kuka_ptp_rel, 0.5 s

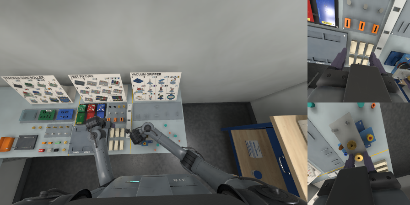R joints 4 -5 -52 84 -71 -90 -132, 212 96 144, 0 0 -100, -97 26 0, 31. L joints -18 -7 21 110 -1 -91 -21, 299 349 155, 0 0 -100, 0 -100 0, 71. Torso joints 726. Base. Camera 212 -2 981, 31 -1 -95, -3 -100 0

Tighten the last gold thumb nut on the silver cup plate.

R: PTP_REL {A1 0.13, A2 -0.02, A3 -0.06, A4 -0.13, A5 -0.42, A6 0.09, A7 -0.29}
R: GRIP(11.7)
